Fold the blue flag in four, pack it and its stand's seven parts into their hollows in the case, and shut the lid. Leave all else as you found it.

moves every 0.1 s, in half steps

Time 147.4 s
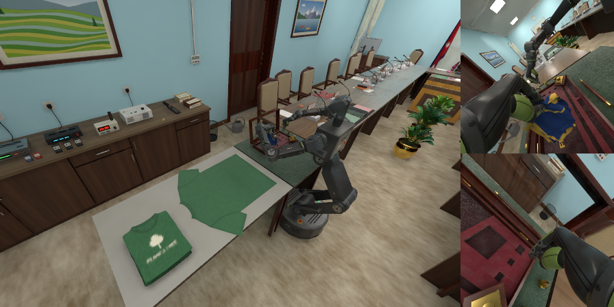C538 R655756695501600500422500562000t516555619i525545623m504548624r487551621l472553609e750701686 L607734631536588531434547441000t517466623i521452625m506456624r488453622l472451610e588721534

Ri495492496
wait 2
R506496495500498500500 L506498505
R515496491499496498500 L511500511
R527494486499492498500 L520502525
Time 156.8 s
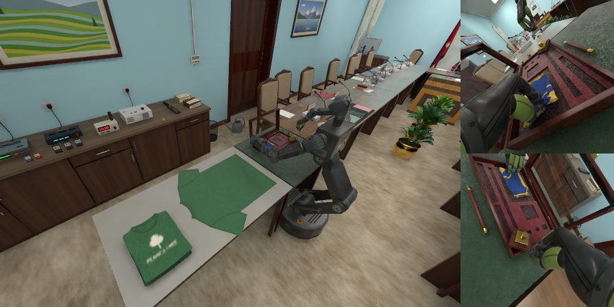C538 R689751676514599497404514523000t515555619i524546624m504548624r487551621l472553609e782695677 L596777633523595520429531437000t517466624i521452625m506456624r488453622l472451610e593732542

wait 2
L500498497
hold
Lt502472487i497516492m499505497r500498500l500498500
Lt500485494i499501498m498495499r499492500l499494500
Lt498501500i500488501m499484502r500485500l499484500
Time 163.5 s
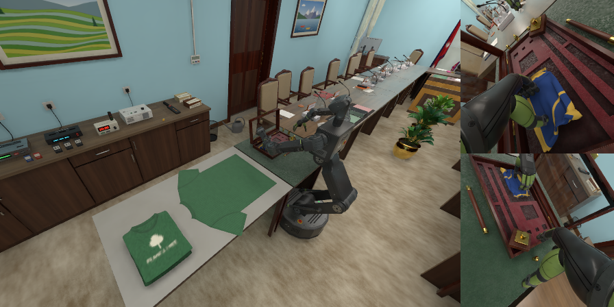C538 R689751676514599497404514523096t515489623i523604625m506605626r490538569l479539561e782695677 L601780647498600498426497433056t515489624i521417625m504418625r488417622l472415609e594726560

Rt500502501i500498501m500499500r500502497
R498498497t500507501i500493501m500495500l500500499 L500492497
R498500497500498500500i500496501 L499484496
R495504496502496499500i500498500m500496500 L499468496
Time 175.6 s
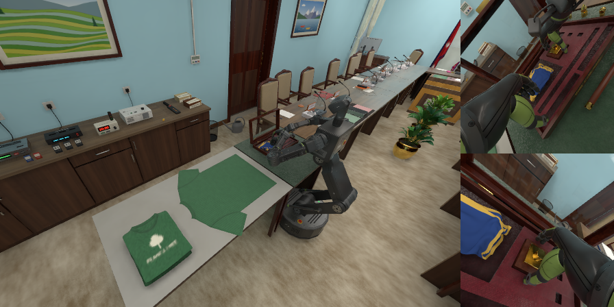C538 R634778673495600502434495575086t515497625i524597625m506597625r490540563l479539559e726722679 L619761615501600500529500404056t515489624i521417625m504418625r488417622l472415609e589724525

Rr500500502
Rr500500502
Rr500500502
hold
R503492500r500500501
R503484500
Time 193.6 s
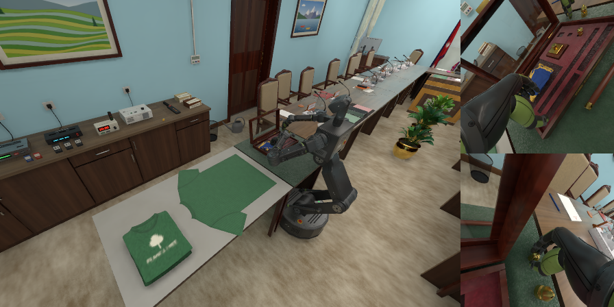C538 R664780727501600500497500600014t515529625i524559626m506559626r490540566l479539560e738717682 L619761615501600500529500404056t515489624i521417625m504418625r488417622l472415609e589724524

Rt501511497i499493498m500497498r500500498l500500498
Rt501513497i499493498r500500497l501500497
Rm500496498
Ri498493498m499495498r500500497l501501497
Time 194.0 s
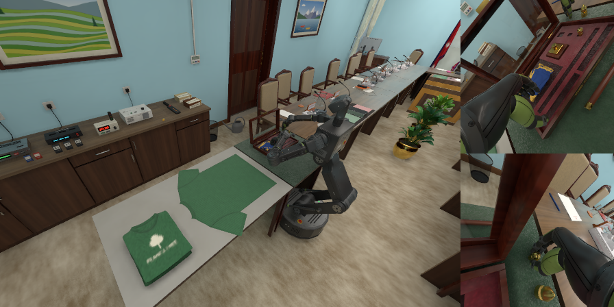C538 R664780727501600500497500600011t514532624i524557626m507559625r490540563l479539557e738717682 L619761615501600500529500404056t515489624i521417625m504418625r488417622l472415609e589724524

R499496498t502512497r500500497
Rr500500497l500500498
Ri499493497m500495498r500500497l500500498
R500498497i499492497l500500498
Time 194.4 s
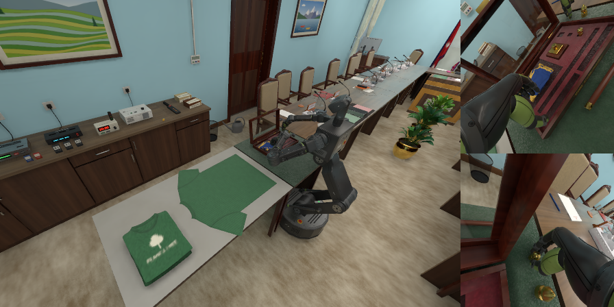C538 R664780727501600500498500600011t515532625i524557626m506559625r491540559l479540554e738717682 L619761615501600500529500404056t515489624i521417625m504418625r488417622l472415609e589724524

Rt502512496r500501497l500501498
Rt502513496l500501498
R500498497
Rr499501499l500501499
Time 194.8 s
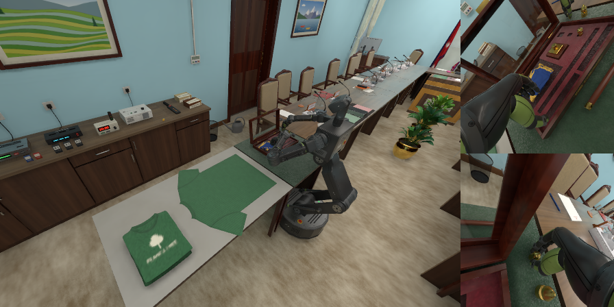C538 R664780727501600500497500600010t515533624i524557626m506559625r491541557l479541551e738717682 L619761615501600500529500404056t515489624i521417625m504418625r488417622l472415609e589724524

Rm500494497
Rt502513496i498492497r499502499
R502496499
R502492499t502514496
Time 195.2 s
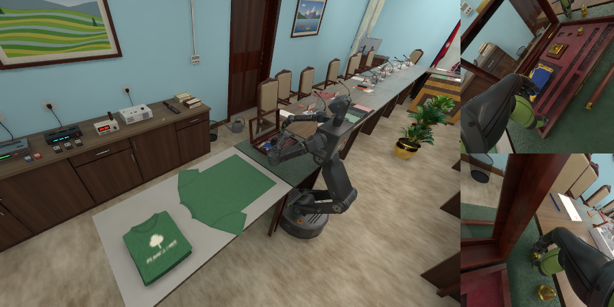C538 R664780727501600500497500600010t515533624i524557626m506558625r490543556l478541551e738717682 L619761615501600500529500404056t515489624i521417625m504418625r488417622l472415609e589724524

R502484499
R500472497
R499462496
R496458485
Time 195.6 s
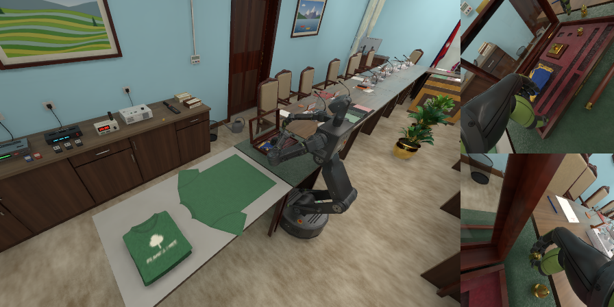C538 R664774726500600500498500600010t515533624i524557626m506558625r490543556l478541551e739715683 L619761615501600500529500404056t515489624i521417625m504418625r488417622l472415609e589724524

R495460474
R492470463
R490482455
R488488449
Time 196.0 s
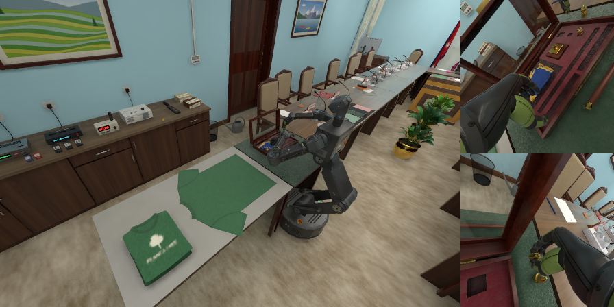C538 R662769718500600500498500600010t515533624i524557626m506558625r490543556l478541551e739713683 L619761615501600500529500404056t515489624i521417625m504418625r488417622l472415609e589724524

R489492446500500500500
R489494446
R489494446
R485498448
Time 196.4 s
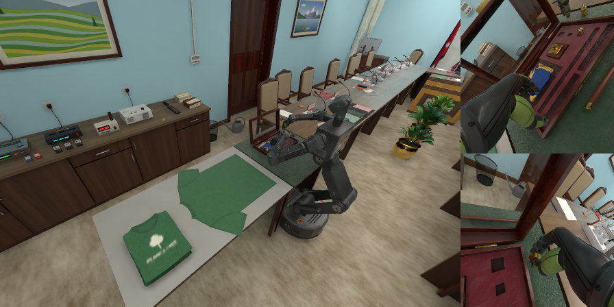C538 R659768706500600500498500600010t515533624i524557626m506558625r490543556l478541551e737714683 L619761615501600500529500404056t515489624i521417625m504418625r488417622l472415609e589724524

R485502448
R485504448
R488504451
R488508449
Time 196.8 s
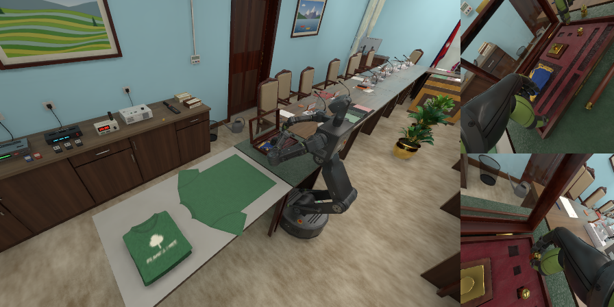C538 R655769696500600500498500600010t515533624i524557626m506558625r490543556l478541551e733716682 L619761615501600500529500404056t515489624i521417625m504418625r488417622l472415609e589724524

R488512451
R490518460e478502497
R495522474e483500498 Le497496502
R498518484t503515495i498491497
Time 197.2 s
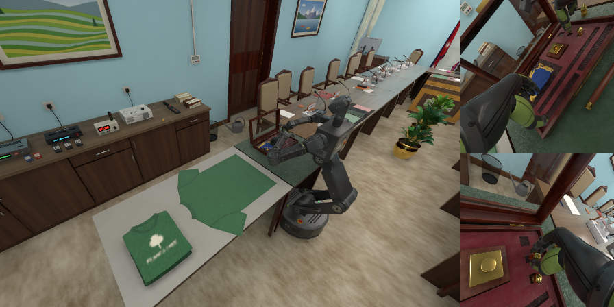C538 R653774688500600500498500600010t515533624i524557626m506558625r490543556l478541551e728717681 L618760615501600500529500404056t515489624i521417625m504418625r488417622l472415609e589724525

R501512494
R502508499
hold
hold
hold
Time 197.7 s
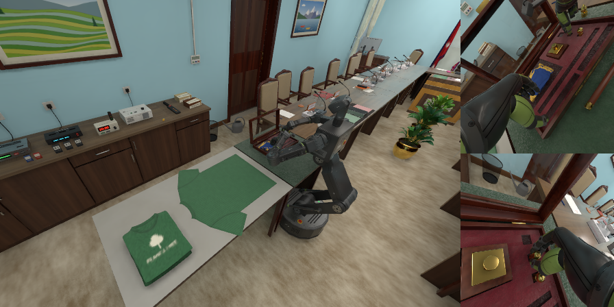C538 R653775688501600500498500600009t515533624i525557626m506558625r490543556l478541551e728718681 L619761615501600500529500404056t515489624i521417625m504418625r488417622l472415609e589723525

R503498500
R503502500
R503506500
R502508499
R502504499
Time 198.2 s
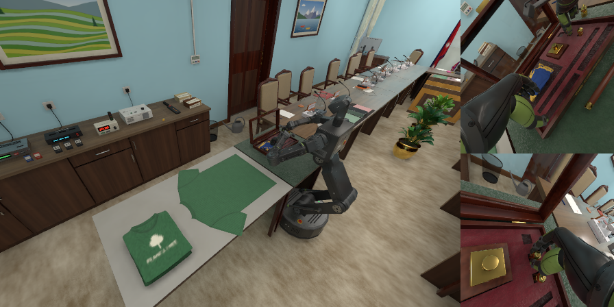C538 R653777688501600500498500600009t515533624i525557626m506558625r490543556l478541551e728719680 L619761615501600500529500404056t515489624i521417625m504418625r488417622l472415609e589723525

R502502499
hold
hold
hold
Rt501507498i498495498m500497499
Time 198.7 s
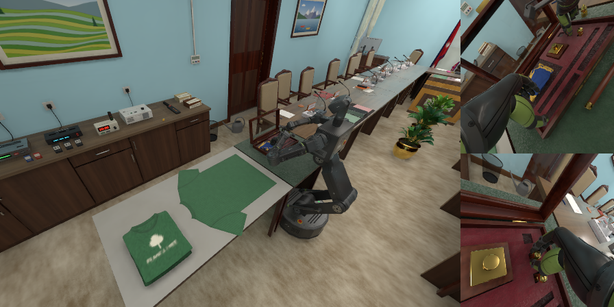C538 R653778688501600500498500600009t515533624i525557626m506558625r490543556l478541551e728719680 L619761615501600500529500404056t515489624i521417625m504418625r488417622l472415609e589723525

Rt500499500i500499500m500499500
Rt500498500i500502500m500502500
Rt500497500i500504500m500504500
Rt500491500i500514500m500511500r500499502l500499501
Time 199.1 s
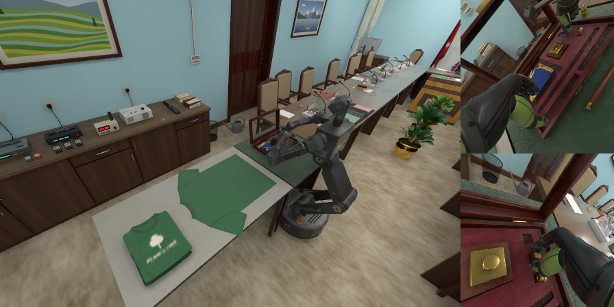C538 R653778688500600500498500600017t515530624i525560626m506562625r490543556l478541551e728719680 L619761615501600500529500404056t515489624i521417625m504418625r488417622l472415609e589723525

Rt500487500i499517499m500515500r501497503l501497503
Rt500491500i499512499m500510500r500498506l501498505
Ri499504500r500499504
Rl500500502
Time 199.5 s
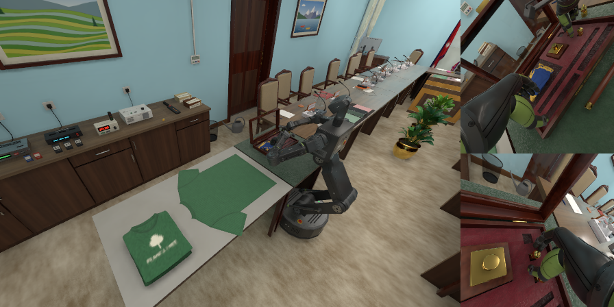C538 R653777688500600500498500600040t515519624i524574626m506574625r490540562l479539556e728719680 L619761615501600500529500404056t515489624i521417625m504418625r488417622l472415609e589723525

Rr500500502l500500502
Rr500500502
Rt500501500r500500502
Rr500500502l501500502
Rr500500502
Rr500500502
R502494499t500495500i500505500m500505500l500500501
R502488499
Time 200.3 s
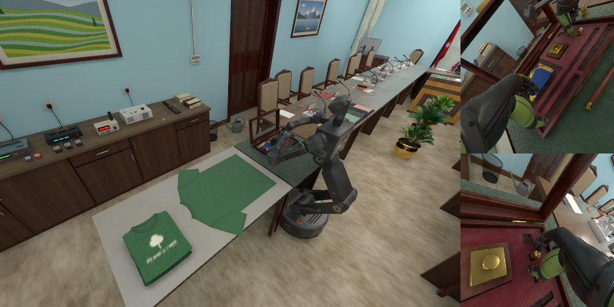C538 R653777688501600500498500600042t515519624i524575626m506575625r490540566l479539559e728719680 L619761615501600500529500404056t515489624i521417625m504418625r488417622l472415609e589723525

R503476500
R504462502
R509456508
R522458519
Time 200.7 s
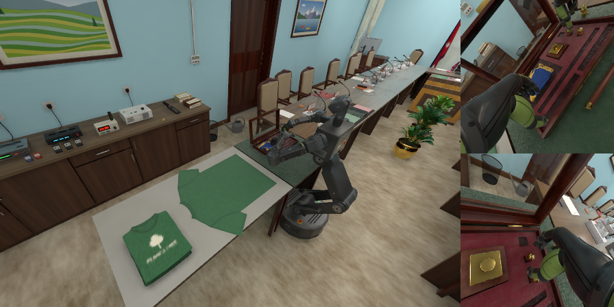C538 R654770688500600500498500600049t515515624i524579626m506579625r490540566l479539560e729715682 L619761615501600500529500404056t515489624i521417625m504418625r488417622l472415609e589723525

R532468531
R539480541
R543486545
R543488545
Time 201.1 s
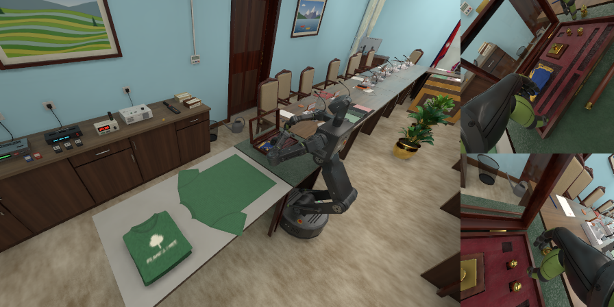C538 R662765697500600500498500600049t515515624i524579626m506579625r490540566l479539560e738712684 L619761615501600500529500404056t515489624i521417625m504418625r488417622l472415609e589723525

R541494544
R543500543
R543506543
R543512543
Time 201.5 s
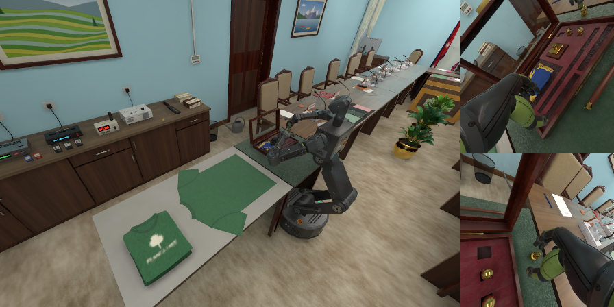C538 R671766707500600500498500600049t515515624i524579626m506579625r490540566l479539560e748710684 L619761615501600500529500404056t515489624i521417625m504418625r488417622l472415609e589723525

R536524538
R525538526
R514546515
R508548507
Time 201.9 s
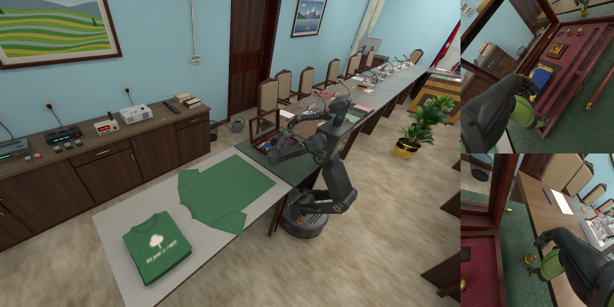C538 R676774713501600500498500600049t515515624i524579626m506579625r490540566l479539560e753712684 L619761615501600500529500404056t515489624i521417625m504418625r488417622l472415609e589723525

R503538500
R502522499
R500510497
hold
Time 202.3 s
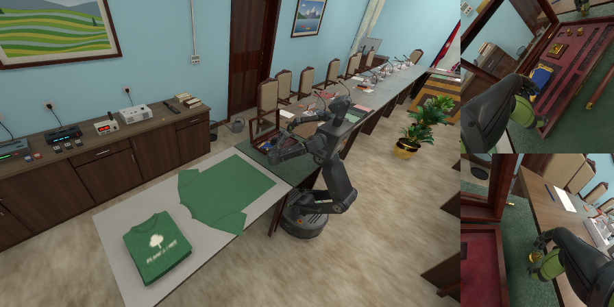C538 R677780713500600500498500600049t515515624i524579626m506579625r490540566l479539560e752714683 L619761615501600500529500404056t515489624i521417625m504418625r488417622l472415609e589723525

hold
hold
Rt500506500i500495500m500496500
hold
Rt500506500i500494500m500496500
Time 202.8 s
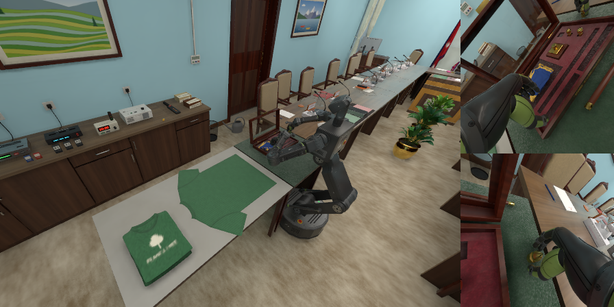C538 R677780713500600500498500600040t515520624i524574626m506575625r490540566l479539560e752714683 L619761615501600500529500404056t515489624i521417625m504418625r488417622l472415609e589723525

Rt500504500i500494500m500496500
Rt500504500i500494500m500496500
Rt500504500i500494500m500496500
Rt500504500i500494500m500496500
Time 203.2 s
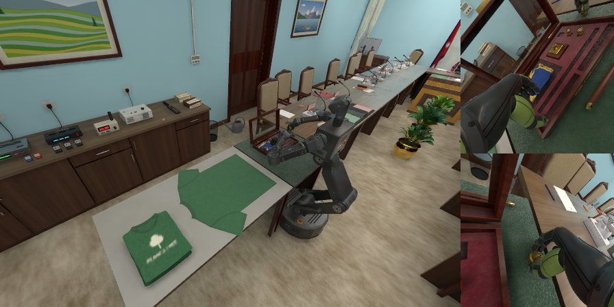C538 R677780713500600500498500600029t515525624i524567626m506570625r490540566l479539560e752714683 L619761615501600500529500404056t515489624i521417625m504418625r488417622l472415609e589723525

Rt500504500i500494500m500496500
Rt500504500i500494500m500496500
Rt500504500i500494500m500496500
Rt500504500m500496500
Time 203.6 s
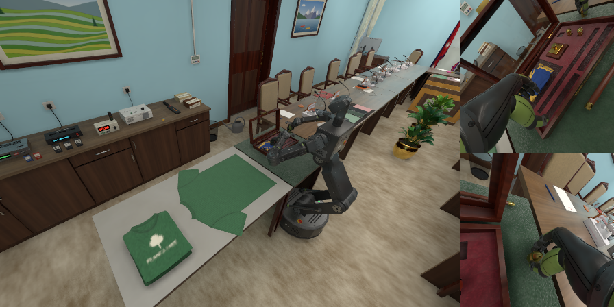C538 R677780713500600500498500600019t515529625i524561626m506565625r490540566l479539560e752714683 L619761615501600500529500404056t515489624i521417625m504418625r488417622l472415609e589723525

Rt500499500i500499499m500496500
Rt500499500m500496500
R500498497m500496500
Rt500503499i500499500m501500500
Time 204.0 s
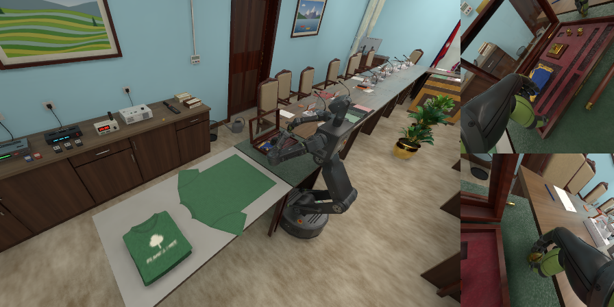C538 R677780713500600500498500600019t515527625i524560625m506561625r490540566l479539560e752714683 L619761615501600500529500404056t515489624i521417625m504418625r488417622l472415609e589723525

Rt501509498i499496499m500499499r500500499l500500499
Rt501513497i499494499m500496498r500500497l501500497
Rt501511497
Rt501509498i499495498r500500497l501501497
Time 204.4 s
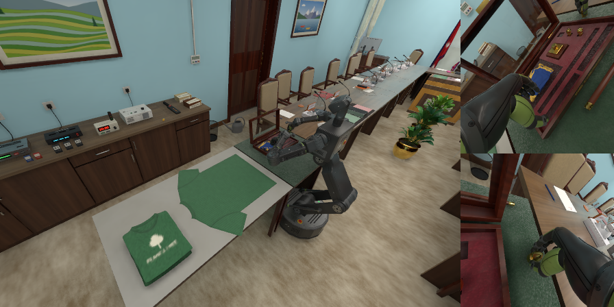C538 R677780713500600500498500600016t515530624i524559626m506562625r490540563l479539557e752714683 L619761615501600500529500404056t515489624i521417625m504418625r488417622l472415609e589723525

Rr500500497l501501497
Rr500500497
Rr500500497l500500498
hold
R502494499r500501497l500500498
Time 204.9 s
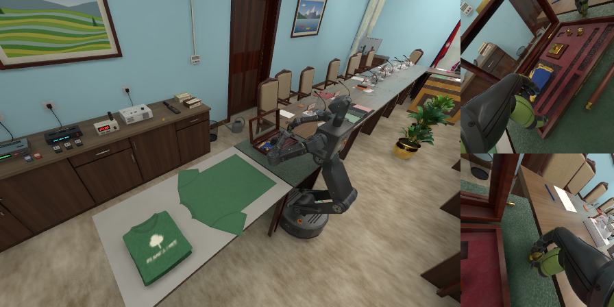C538 R677780713500600500498500600016t515530624i524559625m506562625r490540559l479540554e752714683 L619761615501600500529500404056t515489624i521417625m504418625r488417622l472415609e589723525

R502490499
R500478500
R497466500r499501499l500501499
R492458496
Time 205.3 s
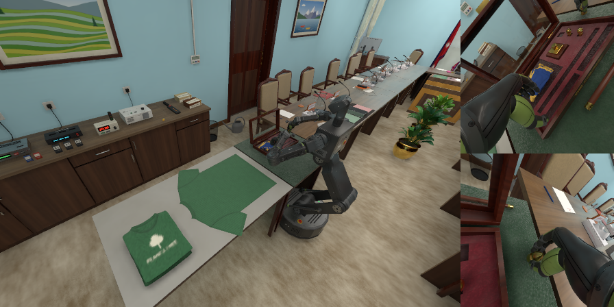C538 R676776713500600500498500600016t515530624i524559625m506562625r490541557l479540552e753713683 L619761615501600500529500404056t515489624i521417625m504418625r488417622l472415609e589723525

R481456492t501511497m500495498r500501499l500501499
R469464486t501512496i499494498m499494497r500501499l500501499
R459474479t501513496m499493497
R453484475r500501499
